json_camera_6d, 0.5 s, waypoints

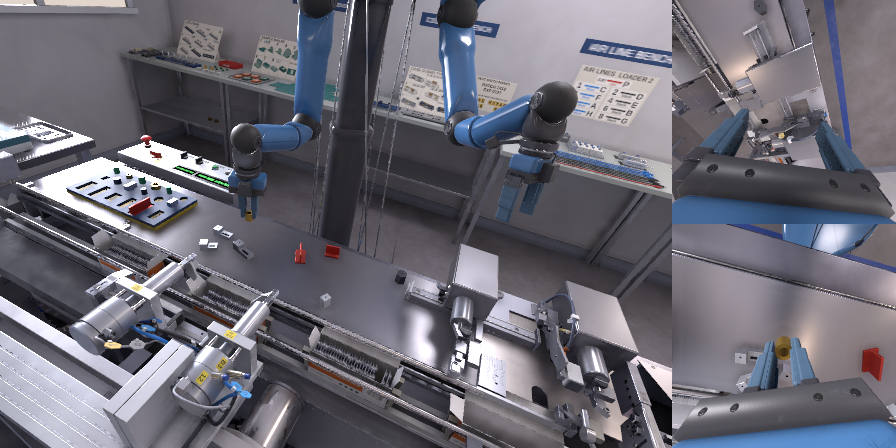R -253 -34 949, -12 81 58, 99 10 7, 21. L 391 -27 708, -10 91 40, 80 -16 57, 94. Base. Camera 1523, 12 -81 -58
{"right": {"position": [-0.253, -0.034, 0.949], "rotation": [0.000, -0.580, 0.815, 0.993, 0.099, 0.070], "gripper": 0.021}, "left": {"position": [0.391, -0.027, 0.708], "rotation": [-0.588, -0.374, 0.717, 0.803, -0.164, 0.573], "gripper": 0.094}, "base": [0.000, 0.000, 0.000]}

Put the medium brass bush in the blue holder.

{"right": {"position": [-0.421, -0.102, 0.997], "rotation": [-0.090, -0.582, 0.808, 0.972, 0.127, 0.199], "gripper": 0.000}, "left": {"position": [0.391, -0.027, 0.708], "rotation": [-0.588, -0.374, 0.717, 0.803, -0.164, 0.573], "gripper": 0.094}, "base": [0.000, 0.000, 0.000]}
